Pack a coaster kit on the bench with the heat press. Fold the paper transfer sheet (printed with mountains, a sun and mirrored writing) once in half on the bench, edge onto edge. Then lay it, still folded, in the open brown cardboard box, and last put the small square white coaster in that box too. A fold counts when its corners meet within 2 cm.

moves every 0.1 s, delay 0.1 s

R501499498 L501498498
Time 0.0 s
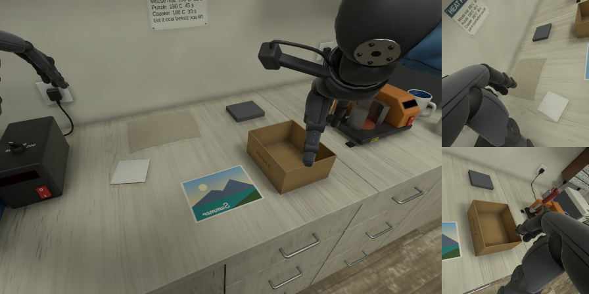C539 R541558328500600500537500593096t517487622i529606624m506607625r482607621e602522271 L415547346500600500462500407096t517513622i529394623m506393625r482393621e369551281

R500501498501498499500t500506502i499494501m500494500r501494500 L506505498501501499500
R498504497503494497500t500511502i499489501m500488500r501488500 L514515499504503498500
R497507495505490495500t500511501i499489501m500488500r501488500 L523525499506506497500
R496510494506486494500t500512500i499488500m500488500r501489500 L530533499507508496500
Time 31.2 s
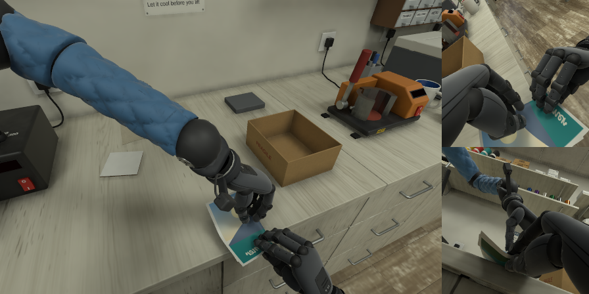C539 R524613309429521567493403522000t517540625i524553625m506552626r487549622e597615208 L518604320497599490410493457006t517464623i524442624m506442625r486442621e429516326

L501516502
L501512502
L501508501
L500504500
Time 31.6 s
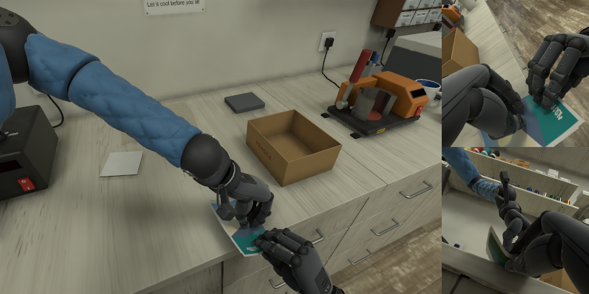C539 R524613309429521567493403522000t517540625i524553625m506552626r487549622e596615207 L518611321497599490410493457005t517464623i524442624m506443624r486442621e431522328

Li500499501r500499500
Lm500498501
hold
Li500498501m500497502r500498500
L498500500
L498491500i500497501
L497482503500500501500m500497501
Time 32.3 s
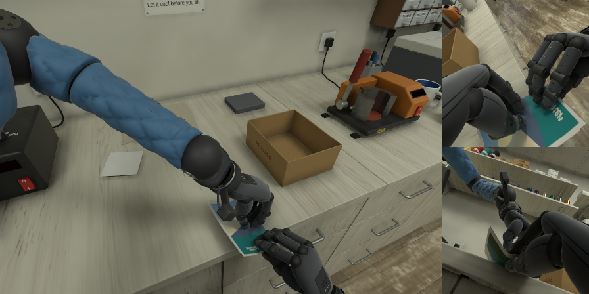C539 R524613309429521567493403522000t517540625i524553625m506552626r487549622e596615208 L519611321497599490410493457005t517464623i524443625m506443624r486442621e431522329

L493480511498500503500i500499500m500499500
L490486519497500506500i500501499m500501499r500501500e498485494
L493497520497500506500e498505501
L496509515498500505500
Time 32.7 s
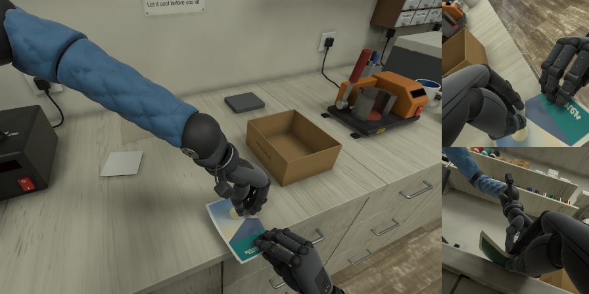C539 R524612309429521567493403522000t517540625i524553625m506552626r487549622e596615208 L516604326492599488410488458007t517464623i525441625m506441625r486441621e429515326

L499513509499500503500
L501513504
L501510501
L500507500
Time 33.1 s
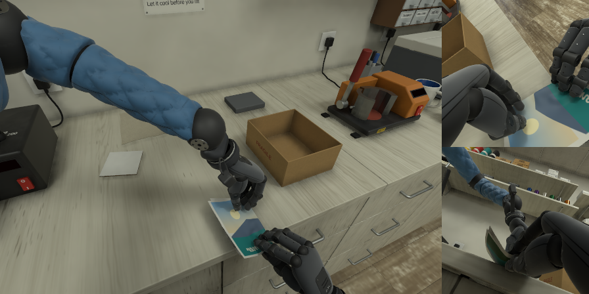C539 R524612309429521567493403522000t517540625i524553625m506552626r487549622e596615207 L515609331488598485411482458006t517464623i524442624m506442624r486442621e431519327

L499505499m500499501
hold
hold
Lm500498501r500499501
R500501498t502517494i499491497m500495497r500501500 Li500499501m500497502
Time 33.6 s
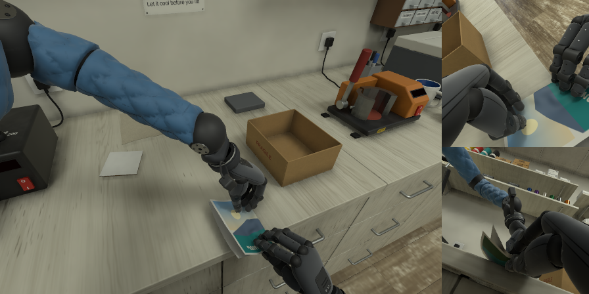C539 R524612309429521567493403522000t517540625i524553625m506552626r487549622e596615207 L515610331488598486411483458005t517464623i524442624m506443624r486442621e432519328

R501501497t501501498i500504500m500507499r499508500
R501500496t500482499i502519500m500518500r498526502 Lr500498500
R501499495t500478499i502523499m500520499r497529501
R500498496499501498500t500475500i502520499m500515499r498520499 Lm500496502
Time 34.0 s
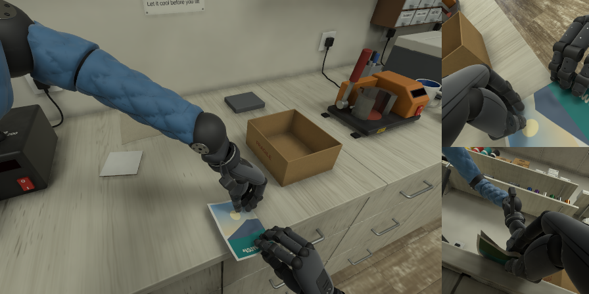C539 R524613308429521567493403523012t517534624i525562626m506563626r486565623e597615207 L515610331488598486411483458005t517464623i524443625m506443624r486442621e432519328

R498498498497504495500t500486500m500511499
R497498498494508493500t500494500
R496497498492510491500 Li500498500
R495497498491511489500 Lm500495502r500499501
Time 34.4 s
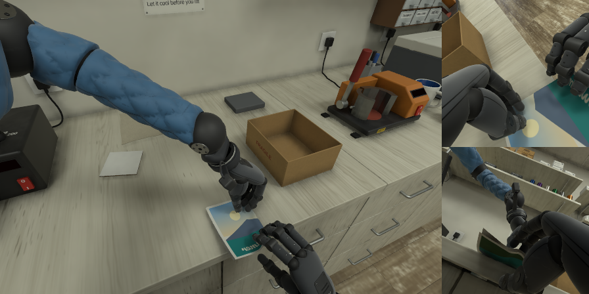C539 R524613307437532571487406530045t517516624i526578625m506577625r485578621e596615203 L515610331488598486411483458005t517464623i524443625m506443624r486441621e432519328

R495497498492511488500
R494497498492511489500 Li500498501
R495497499493510491500
R496498499494508493500 Lm500495503
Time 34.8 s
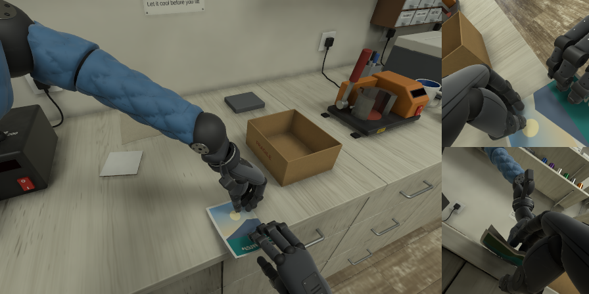C539 R522613307456550574478414545045t517516624i526578625m506577625r485578621e590618196 L515610332488598486411483458006t517464623i524442625m506443624r486441621e432519328

R498498499496506494500
R499498499497503496500 Lr500501500
R499499499
hold
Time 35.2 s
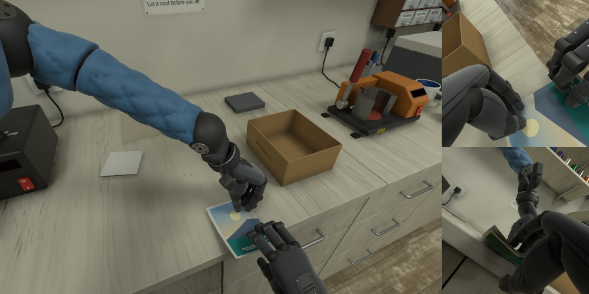C539 R522613307465558574475418552045t517516624i526578625m506577625r485578621e584620194 L515610332488598486411483458006t517464623i524442625m506443624r486441621e432519328

Lm500494502
Lm500494503
hold
Lm500494503
R499500500
Lm500493503
hold
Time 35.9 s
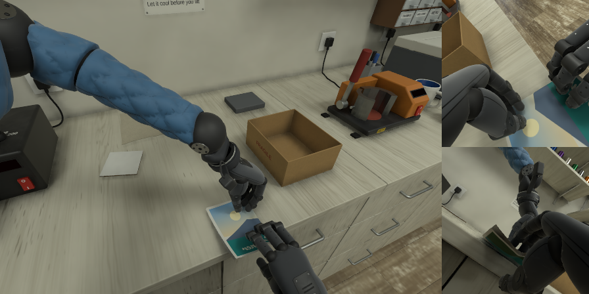C539 R521613307465558574475418552045t517516624i526578625m506577625r485578621e584620195 L515610332488598486411483458005t517464623i524442625m506443624r486442621e432519328

hold
L499493499
L497482500500500500500i500497500
L493472503501501497500i500500499m500498500
L487468507503501494500i500501499m500504498e470494491
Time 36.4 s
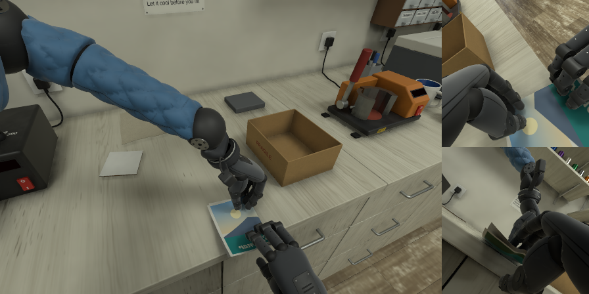C539 R521613307465558574475418552045t517516624i526578625m506577625r485578621e584620194 L515607332488598486411483458009t517464623i525440625m506437627r486442621e430517327

L484471511504502492500i500502500m500505498e463500490
L483478512504502492500
L486484510503501493500m500502499
L490489506502501495500
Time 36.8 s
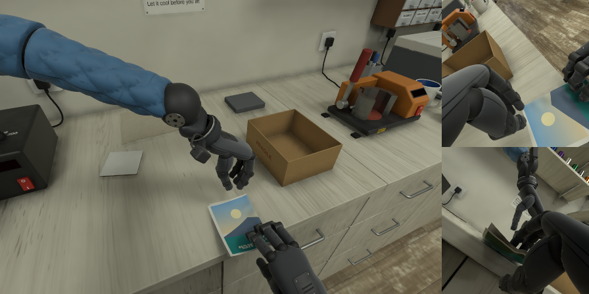C539 R521613307465558574475418552045t517516624i526578625m506577625r485578621e584620194 L509595337499600491409495459007t517464623i525442625m506441625r486442621e416516322

L495494502
hold
hold
hold
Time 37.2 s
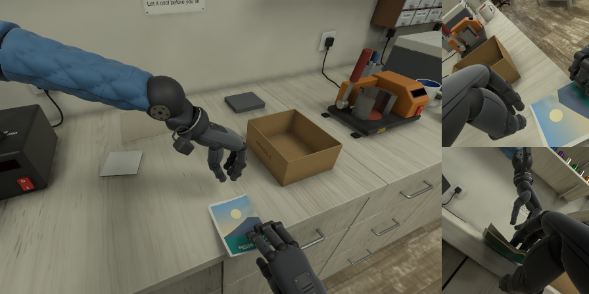C539 R521613307465558574475418552045t517516624i526578625m506577625r485578621e584620194 L506592339503600493408500460006t517464623i524442625m506442624r486442621e411517320

R499498500t500505500i500497500m500497500r500497500 L489498505500501500500t500503500i500497500m500497500r500497500
R499497502t500507500i500495500m500495500r500495500 L477497512501502500500t500509500i501491500m500492500r499491499
R498496503m500495500r500495500 L466497517502502500500t500514500i501486500m500486500r499489499
R498496502t500505500i500495500m500495500r500494500 L460497520502502500500t500517500i502483500m500486500r499485500
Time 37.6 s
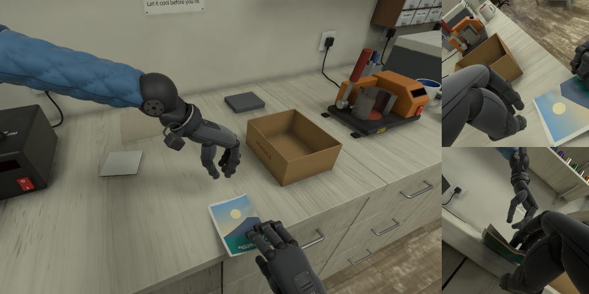C539 R521612307465558574475418552040t517519624i526575625m506575625r485576621e584620195 L501592342503600493408500462012t517467623i525439625m506439624r486439621e406518318

Rt500505500i500495500m500495500r500494500 L458496522502503500500t500515500i501486500m500486500r499488500
R500498500i500495500m500495500r500494500 L458496522503503501500i501491500m500491500r499489500
Rt500505500i500495500m500495500r501494500 L458496522503503501500
Rt500505500i500495500m500495500r501494500 L458496522502503500500
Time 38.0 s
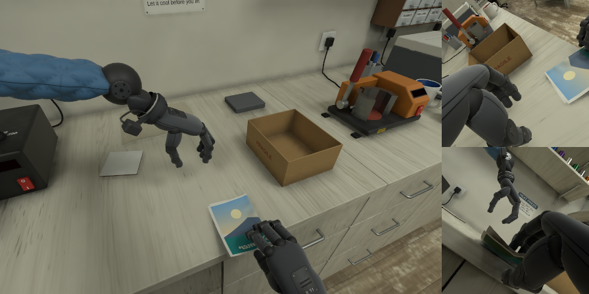C539 R521612308465558574475418552028t517525624i526569625m506569625r485569621e584620196 L483591352503600497406502465046t517485623i526422625m506422625r485423621e392525311

Ri500495500m500495500r501494500 L458496522502503501500
Rt500505500i500495500m500495500r501494500 L458496522503503501500
Rt500505500i500495500m500495500r501494500 L458496522503503501500
Rt500505500i500495500m500495500r501494500 L457496522503503501500
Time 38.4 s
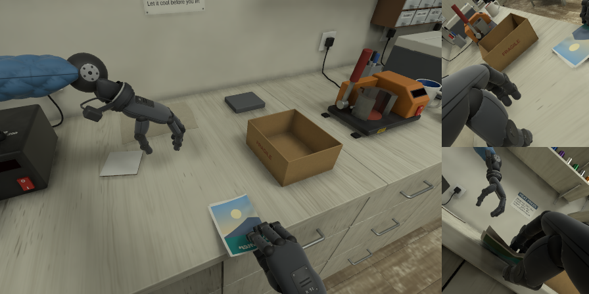C539 R521612308465558574475418552017t517530624i525563625m506563625r486561621e584620197 L464589362503600500405503470050t517486623i527420625m506420625r484420621e384531304

Rt500505500i500495500m500495500r501494500 L458496522
Rt500505500i499495500m500495500r501494499 L459497523502502501500e500499499
Rt500506500i499495500m500495500r501494499 L460499525503503501500e504496504
Rt500506500i499494500m500494500r501494500 L463502526
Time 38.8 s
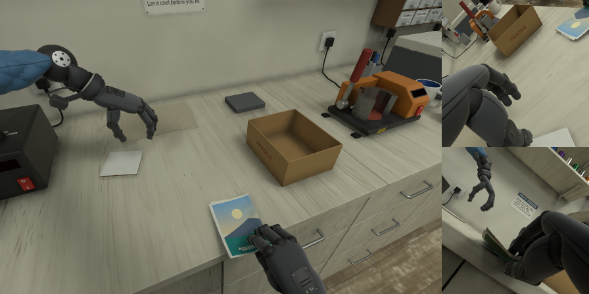C539 R521612308465558574475418552005t517536624i524558625m506557625r487554621e584620197 L445589373503600503404503473050t517486623i527420625m506420625r484420621e382533302

Rt500506500i499494500m500494500 L473509527501501500500
Rt500507499i499493499m500494499r500497500 L483514527501501500500
R501493499t500506499i500495499m500498499 L490512522
R501483499t501512496i499492497m500496498 L494508514
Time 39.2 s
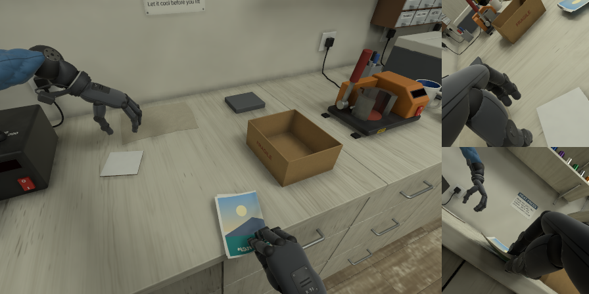C539 R521612308465558574475418552000t517539625i524554626m506552626r487548621e584620196 L432593385503600505403504476050t517486623i527420625m506420625r484420621e387533308

R501466501500501500500t501517494i499490496m500495497 L497503506
R504453505498501499500t502519494i499489496m500494498e512497534
R509451516494500497500e521491555
R514455526490500496500
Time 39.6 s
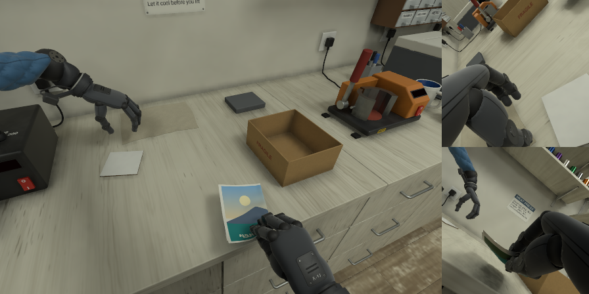C539 R522598310466559573475419553000t517540625i524554626m506551625r487548621e587620204 L430595390503600506403504476050t517486623i527420625m506420625r484420621e391534311

R516457531488500495500i499488496m500494497
R518460532487500494500
R520465536485500493500
R521471540484501492500i499488496
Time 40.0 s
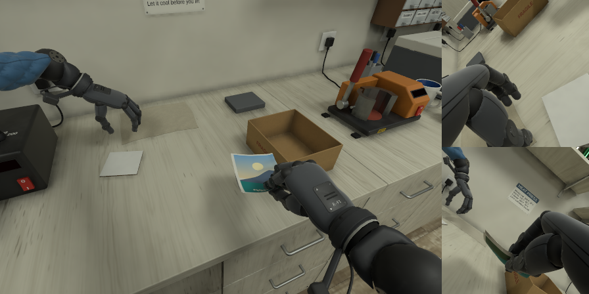C539 R528581323471573562469432567000t517540625i524553626m506551626r487548621e595609235 L430595390503600506403504476050t517486623i527420625m506420625r484420621e390534311

R522479542484501492500
R523485543484500492500
R523488543484500493500 L501498498
R522490542484501493500e497450535
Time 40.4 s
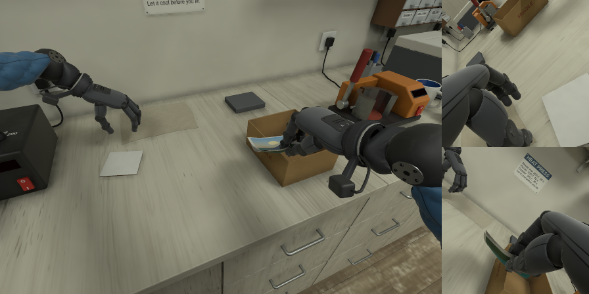C539 R538572341482590541463455581000t517541625i524553626m506551626r487548621e599588259 L430595389503600506403504476050t517486623i527420625m506420625r484420621e390534311

R521492540485501493500e496447531
R520492539486501493500e488451528
R519493535488501494500
R516495531489500494500
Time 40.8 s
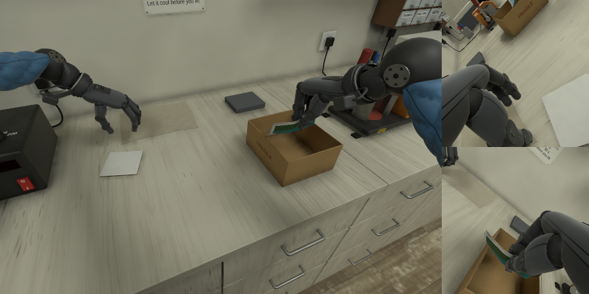C539 R548569359492598517460481590000t517541625i524553626m506551626r487548621e596566272 L430595389503600506403504476050t517486623i527420625m506420625r484420621e390534310

R514496526491500495500
R510497520493501496500
R508498513496501497500
R505499505499500498500e491485503
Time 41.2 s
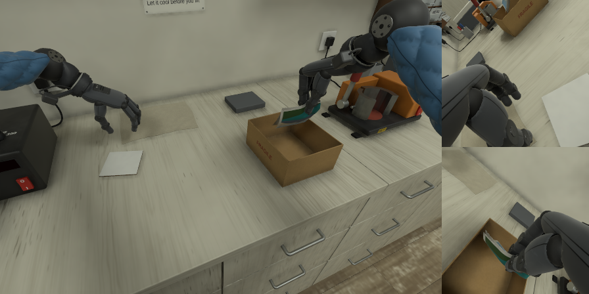C539 R554567370498600501459498591000t517541625i524553626m506551626r487548621e585549280 L430595389503600506403504476050t517486623i527420625m506420625r484420621e390534310

hold
hold
hold
hold
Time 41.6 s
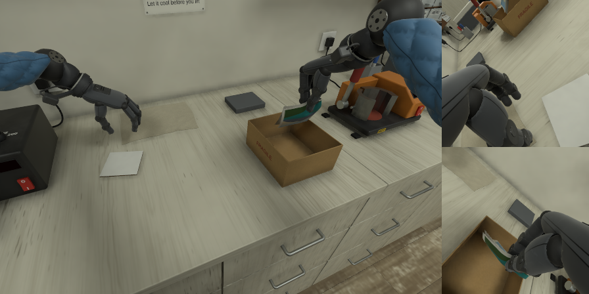C539 R555567372500600500459500591000t517541625i524553626m506551626r487548621e584546281 L430595389503600506403504476050t517486623i527420625m506420625r484420621e390534311

hold
R501499497
L501497497
hold
hold
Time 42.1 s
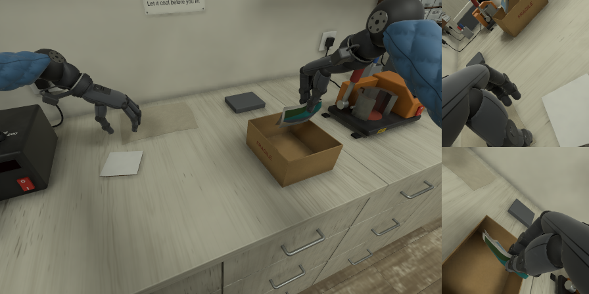C539 R555568372500600500459500591000t517541625i524553626m506551626r487548621e584547281 L430595389503600506403504476050t517486623i527420625m506420625r484420621e390534310

hold
R499511499499500500500
R498524500
R497536501498500499500e497512500
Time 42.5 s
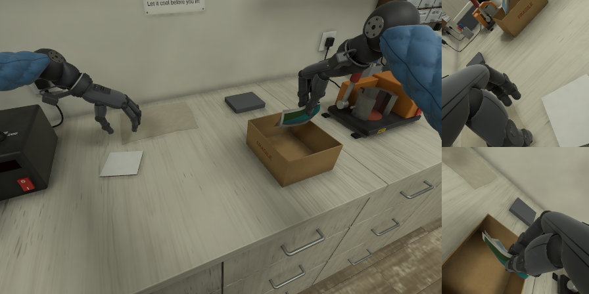C539 R555571373500600499459501591000t517541625i524553626m506551626r487548621e584547281 L430595389503600506403504476050t517486623i527420625m506420625r484420621e390534310

R497541501e497513500
R499538500499501499500
R500533497
R501530495500500500500
